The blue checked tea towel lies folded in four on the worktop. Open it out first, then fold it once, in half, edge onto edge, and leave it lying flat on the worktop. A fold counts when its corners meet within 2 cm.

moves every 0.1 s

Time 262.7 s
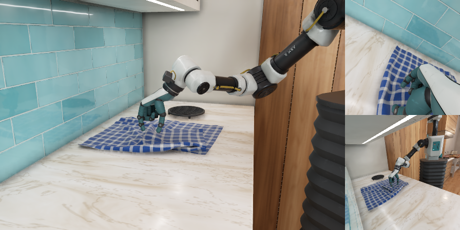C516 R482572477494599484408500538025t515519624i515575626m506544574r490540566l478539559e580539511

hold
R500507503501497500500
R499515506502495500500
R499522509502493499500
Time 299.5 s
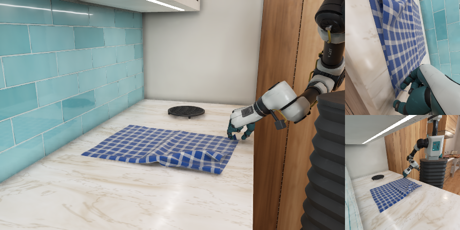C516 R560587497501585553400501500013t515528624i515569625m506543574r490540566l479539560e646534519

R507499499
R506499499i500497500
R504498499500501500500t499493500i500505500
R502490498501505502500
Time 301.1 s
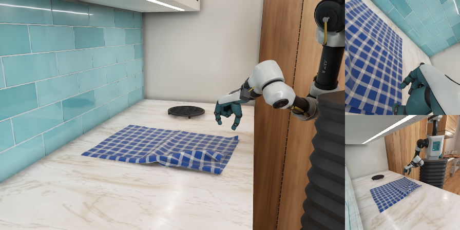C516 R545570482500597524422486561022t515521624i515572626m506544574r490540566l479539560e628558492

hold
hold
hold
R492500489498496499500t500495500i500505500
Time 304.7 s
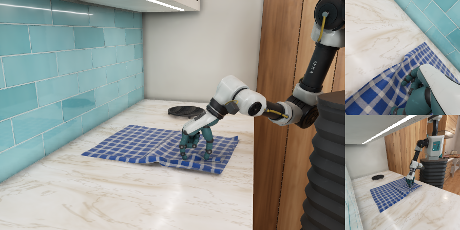C516 R517586452500600500400500499032t515515624i515579626m506544574r490540566l479539560e610560488

R500498496
R500492498
R500485498
R500482497
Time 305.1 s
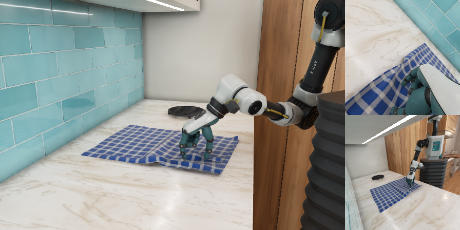C516 R517584451500600500400500499032t515515624i515579626m506544574r490540566l479539560e609561487

R500480494
R500481491
R500485491
R500489492
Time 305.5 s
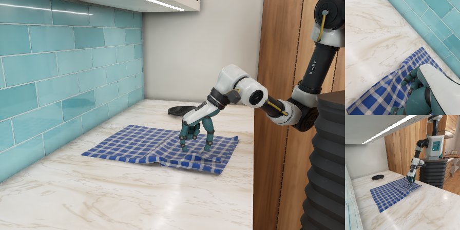C516 R517577449500600500400500499032t515515624i515579626m506544574r490540566l479539560e606562483

hold
R500497497
hold
hold
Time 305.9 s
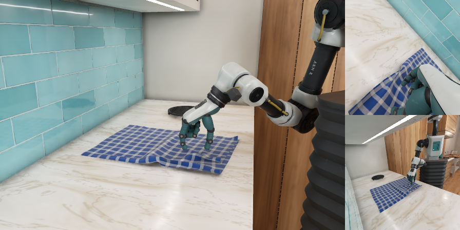C516 R517576448500600500400500499032t515515624i515579626m506544574r490540566l479539560e606562481

hold
R498500500500492500500t500504500i500496500
R496501500500484500500t500510499i501490499m500500498r500500498l500501498
R494502501500479499500t500505499i500495499m500500499r500500499l500501500
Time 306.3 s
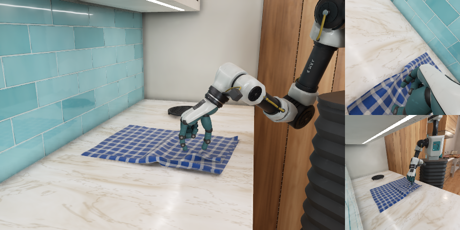C516 R516576448500600500401500489025t515519624i515575625m506543574r490540566l479539559e604560487

R494503501500479499500t500499500i500502500m500500501r500500501l500500501
R494503501500479499500r500500501
R494503500499480499500
R495505500498480498500
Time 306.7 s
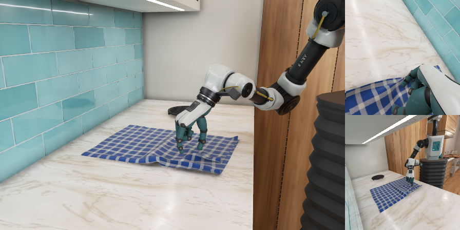C516 R513578449502600500410502457027t515518624i515576625m506543574r490540566l478539560e598552503

R496506499497480498500
R498507500495480498500
R499509500494482498500
R499510498495488498500
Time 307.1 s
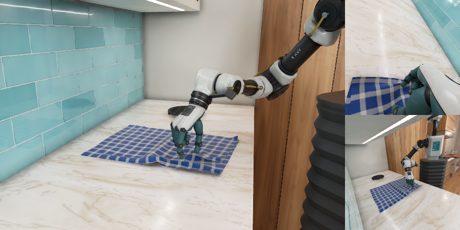C516 R513582449506600495424501435027t515518624i515576625m506543574r490540566l478539560e592542515

R499511495
R499510494
R499509494
R499507496
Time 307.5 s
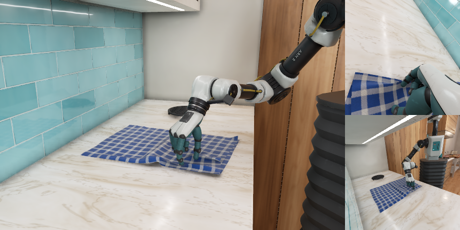C516 R512586447507600494425501434027t515518624i515576625m506543574r490540566l478539560e593545511

R500505497
hold
R501501499
R503501498
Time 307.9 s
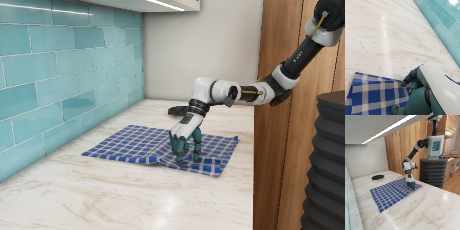C516 R512587447506600494425500434027t515518624i515576625m506543574r490540566l478539560e593546510

R506500497
R508500497
R508500497
R506500497i500499500
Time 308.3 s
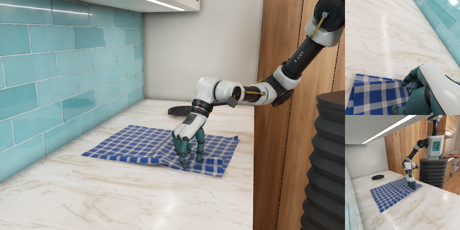C516 R515587446506600494425500434027t515518624i515577625m506543574r490540566l478539560e595546510

R504499498501500500500
R503491498504503502500
R504480499506508505500
R506473503508512507500
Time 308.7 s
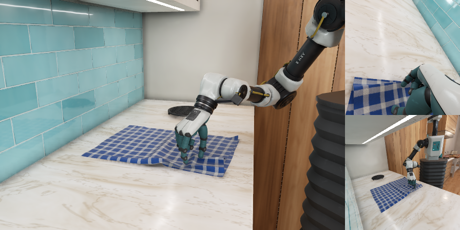C516 R516582446501600499421500439027t515518624i515576625m506543574r490540566l478539560e597548508

R510473510509514508500t500505500i500495500
R515479517510515507500
R517484521510516506500t500505500i500495500
R519488524510516505500t500501500
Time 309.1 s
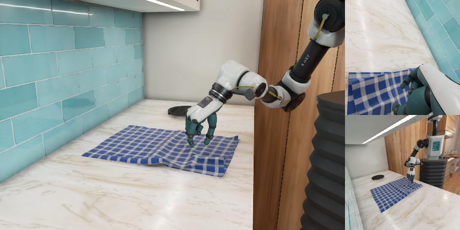C516 R521575454493599512410499457020t515523624i515571625m506543574r490540566l478539560e604551507

R519490525510517505500t500509498i501490498m500500498r500500499l501500498
R520493526509517505500t500504499i500495499m500500499r499500500l500500499
R521494527509518505500t500511498i501489498m500500498r500500498l500500498
R522495529509518505500t499497501i499504501m500500501r500500501l500500501
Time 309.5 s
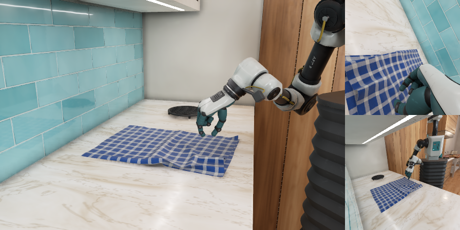C516 R529572466491596526402496480007t515531623i516562624m506543573r490540565l478539558e615553505

R523497529508518504500
R525500532508517504500t500494501
R527502534508518503500
R527504535507516503500
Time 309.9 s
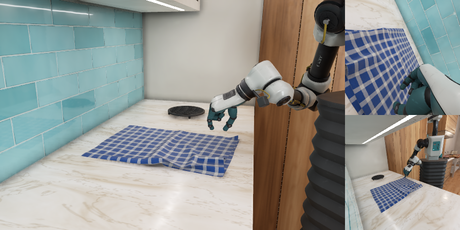C516 R540572480493593537400491504016t515525624i515569625m506543574r490540566l479539560e626550508

R526506533506514502500
R524507530505512501500
R521507526504510500500
R517506521504507499500
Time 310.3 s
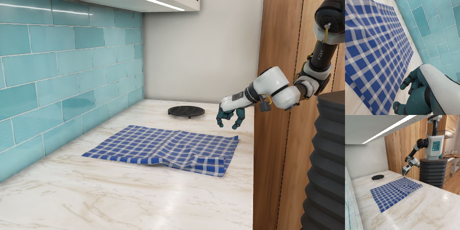C516 R549574491498590543402489518016t515525624i515569625m506543574r490540566l479539560e632539521

R513504515503504499500
R508502507
R503500501
hold
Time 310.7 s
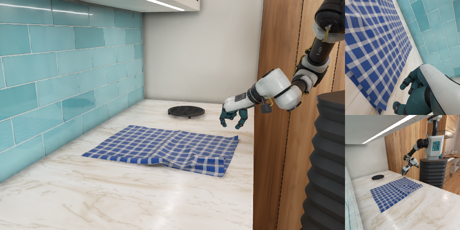C516 R552576496500589545403489521016t515525624i515569625m506543574r490540566l479539560e632532527

hold
R499499497500501500500
hold
R500499498
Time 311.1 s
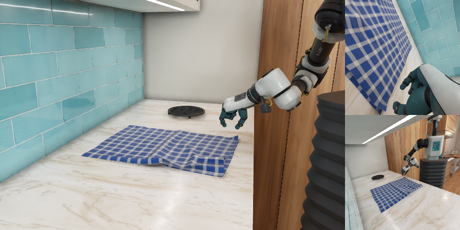C516 R552576496500589545403489522016t515525624i515569625m506543574r490540566l479539560e632532526

hold
hold
R506505496503501497500t500503500i500498500
R512510495505501494500t501510498i502490498m500500498r500500498l500500498
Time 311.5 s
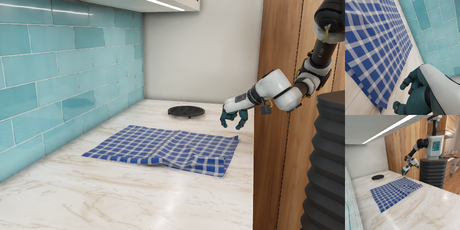C516 R554577496503588547403491522014t515526624i515568625m506543574r490540566l479539560e634535524

R516515493504499490500t500504499i500496499m499500500r500500499l500500499
R514517494503497488500t501511497i501489497m500500498r500500498l500500498
R508517497502497489500t499499501i499500501m500500501r500500501l501500501
R504515499502498492500t500506499i501494499m500500498r500501499l501500499
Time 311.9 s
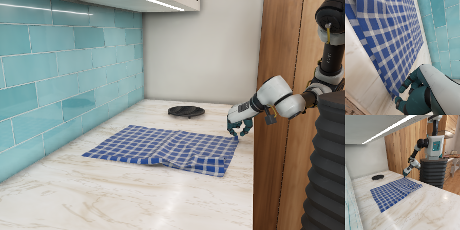C516 R559584495514585551402505519003t516534623i516560624m506543573r490540565l479539559e641543512

R503510502501498495500t499493502i499507502m500500502r500500501l500500501
R505505502500499498500r500500501l500500501
R507502503
R508501503
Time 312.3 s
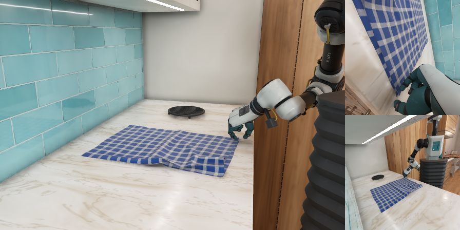C516 R561586496516585551402508518011t515529624i515565625m506543574r490540566l479539559e642542513

R506501502
R504501501
R502501500
R501501500
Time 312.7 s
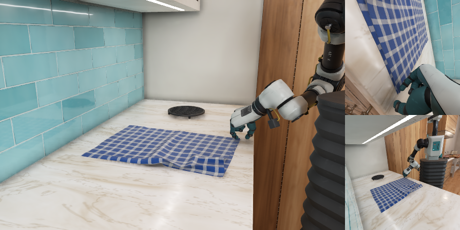C516 R563587498515585551402507518012t515528624i515566625m506543574r490540566l479539560e644539515

hold
R501501499i499501500
hold
hold
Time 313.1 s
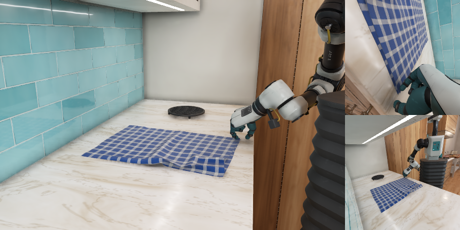C516 R563587498515585551402507518012t515528624i515566625m506543574r490540566l479539560e644539515

Ri500501500
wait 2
Ri500501500
hold
R500500499
R500498499
R500495499i500501501
R500490498
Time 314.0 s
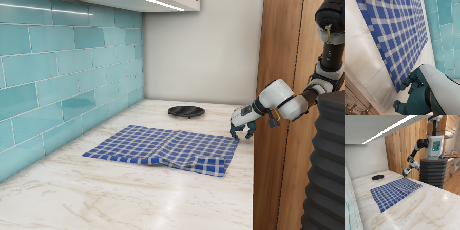C516 R563586498516585551402507518013t515528624i515567626m506543574r490540566l479539560e644538516

R500485498
R500482498
R500482498i500499499
R499486498
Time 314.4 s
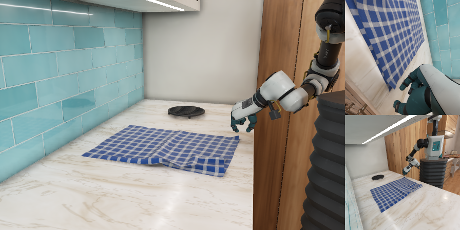C516 R563580498516585551402507518012t515528624i515566625m506543574r490540566l479539560e640535521

R499490498
R500494498
hold
hold
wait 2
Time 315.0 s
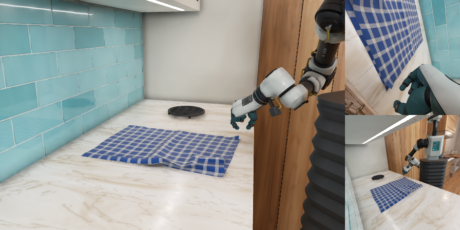C516 R563578498516585551402507518012t515528624i515566625m506543574r490540566l479539560e638534523

R499499497
hold
R499499497
hold
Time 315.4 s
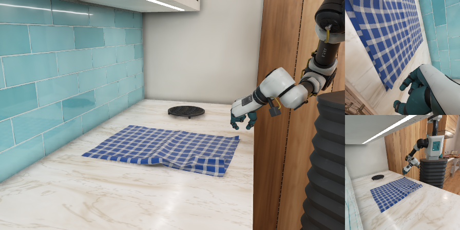C516 R563578498516585551402507518012t515528624i515566625m506543574r490540566l479539560e638534522

hold
R499503496
R497507495
R496511494
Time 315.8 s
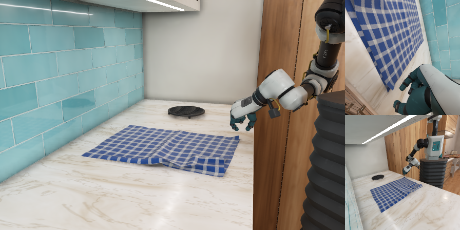C516 R563579498516585551402507518012t515528624i515566625m506543574r490540566l479539560e640537519

R496513494
R497513495
R498511496
R502507499
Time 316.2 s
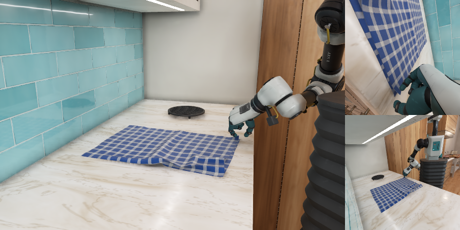C516 R561585496516584551402507518012t515528624i515566625m506543574r490540566l479539560e642542513

R505505502
R507503503
R506502502
R504501501
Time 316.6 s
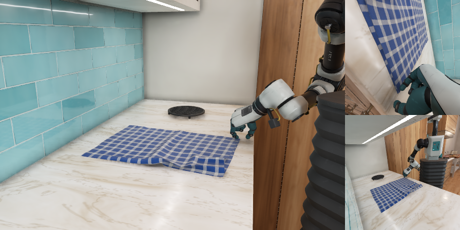C516 R563587497516585551402507518012t515528624i515566625m506543574r490540566l479539560e645539515

R503501501
R502501500
R501501499
R499501498i500500501
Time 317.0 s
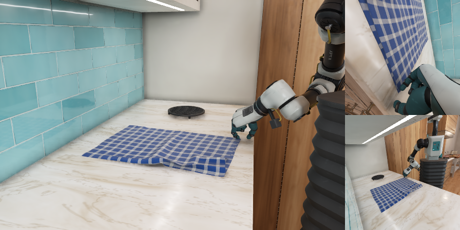C516 R564587498515585551402507518012t515528624i515566625m506543574r490540566l479539560e645538515

R498501497
R497501496
R496501496
hold
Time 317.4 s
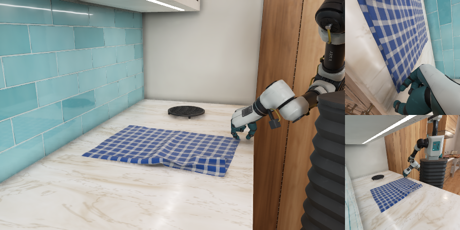C516 R563587497515585551402507518011t515528624i515565625m506543574r490540566l479539560e645540514

Ri500502500
Ri500503500
hold
R500501498i500504501
R499501497
